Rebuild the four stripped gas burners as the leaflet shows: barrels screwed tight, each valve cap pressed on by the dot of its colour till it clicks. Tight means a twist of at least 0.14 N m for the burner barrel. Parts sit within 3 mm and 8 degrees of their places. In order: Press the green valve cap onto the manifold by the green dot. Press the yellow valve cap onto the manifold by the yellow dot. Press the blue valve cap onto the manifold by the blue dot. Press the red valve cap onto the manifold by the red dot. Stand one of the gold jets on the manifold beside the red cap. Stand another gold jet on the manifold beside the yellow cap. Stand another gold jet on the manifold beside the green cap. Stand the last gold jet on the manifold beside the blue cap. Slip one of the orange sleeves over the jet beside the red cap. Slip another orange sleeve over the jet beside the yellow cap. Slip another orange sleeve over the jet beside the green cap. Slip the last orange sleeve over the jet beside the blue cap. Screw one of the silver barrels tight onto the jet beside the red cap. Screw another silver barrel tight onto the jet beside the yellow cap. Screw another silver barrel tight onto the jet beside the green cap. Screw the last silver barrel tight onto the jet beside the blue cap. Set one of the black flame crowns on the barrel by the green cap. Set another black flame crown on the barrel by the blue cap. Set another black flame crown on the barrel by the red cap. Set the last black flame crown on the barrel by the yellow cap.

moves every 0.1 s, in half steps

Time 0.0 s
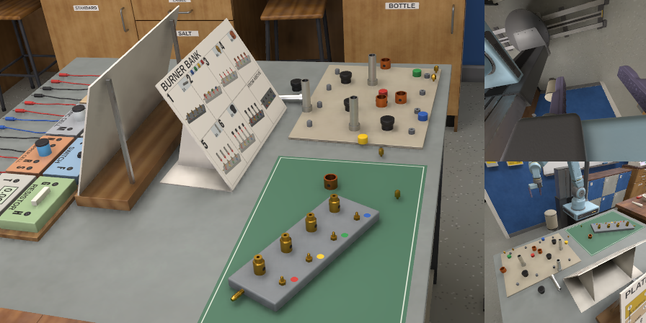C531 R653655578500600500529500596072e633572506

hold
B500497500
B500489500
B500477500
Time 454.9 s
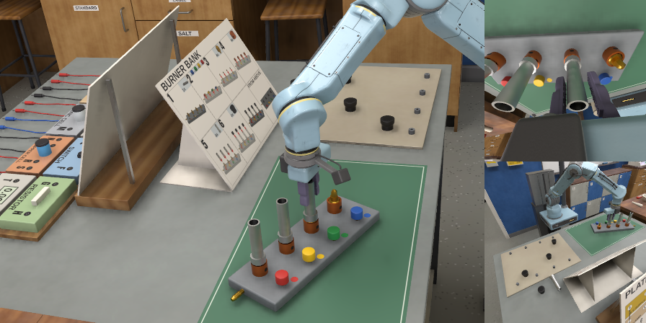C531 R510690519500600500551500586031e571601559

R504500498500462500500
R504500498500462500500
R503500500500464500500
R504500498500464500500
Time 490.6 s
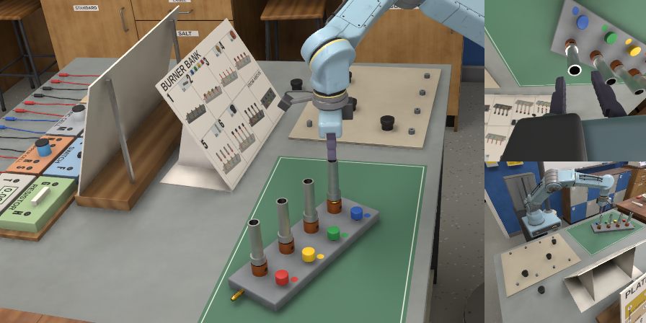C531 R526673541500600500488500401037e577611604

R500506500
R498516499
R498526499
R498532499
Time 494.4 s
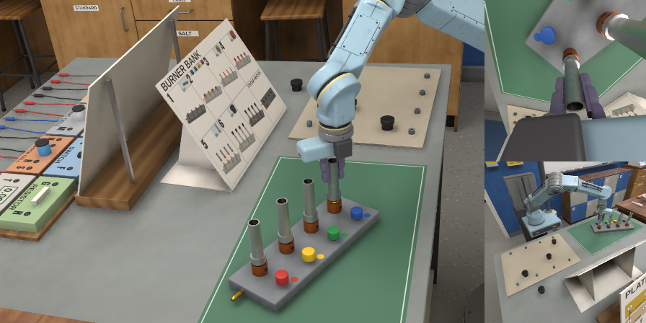C531 R528689538500600500404500472021e574615601

R501502498500538500500
R501502498500538500500e500502500
R501502498500540500500
R500502497500540500500
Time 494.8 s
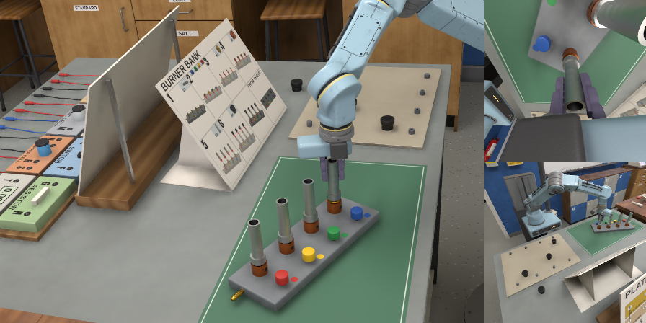C531 R528689537500600500400500505021e575615600

R500502497500538500500
R500502497500538500500
R500502497500540500500
R500502497500540500500
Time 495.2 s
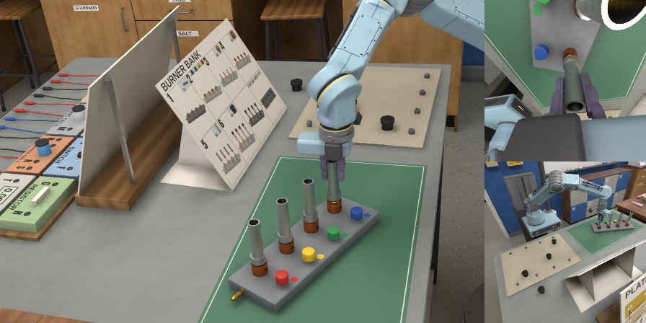C531 R528689536500600500406500534021e575614598

R498502499500538500500
R498502499500538500500
R498502499500540500500e498502499
R498502499500538500500
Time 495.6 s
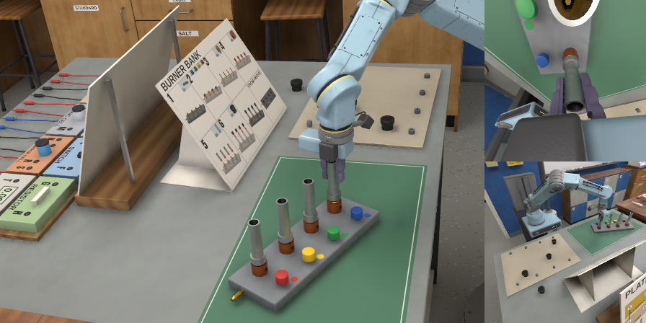C531 R528689536500600500418500557021e576613597

R498502499500538500500
R498502499500540500500
R498502499500538500500
R498502499500538500500
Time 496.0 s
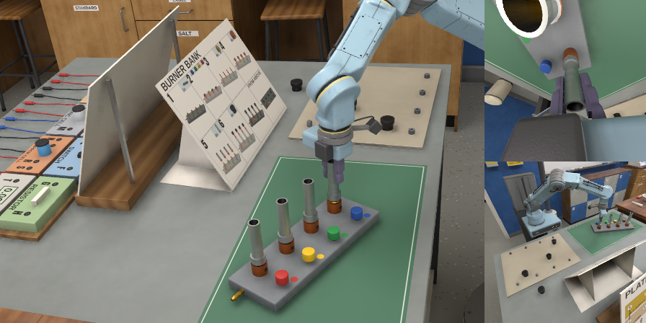C531 R527689535500600500440500580021e576613595

R497502498500540500500
R497502498500540500500
R497502500500538500500
R497502500500538500500
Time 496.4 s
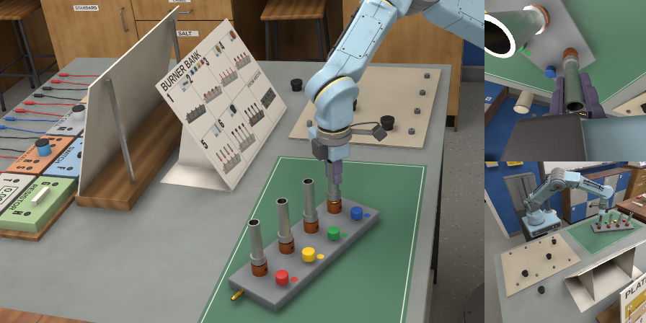C531 R526689535500600500467500594021e577612593

R496502499500538500500e498502499
R497502500500538500500
R496502502500538500500
R496502502500538500500
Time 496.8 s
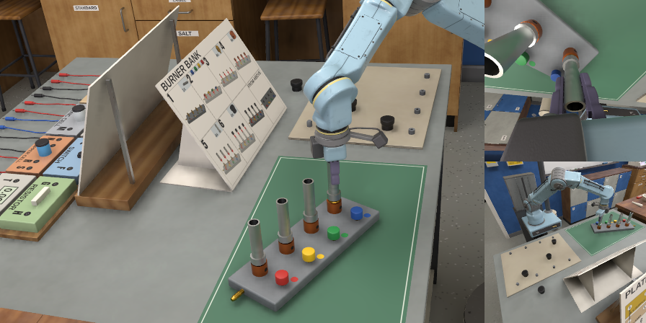C531 R526689534500600500492500600021e577612592

R496502502500540500500
R496502502500540500500
R496502502500538500500
R496502502500538500500
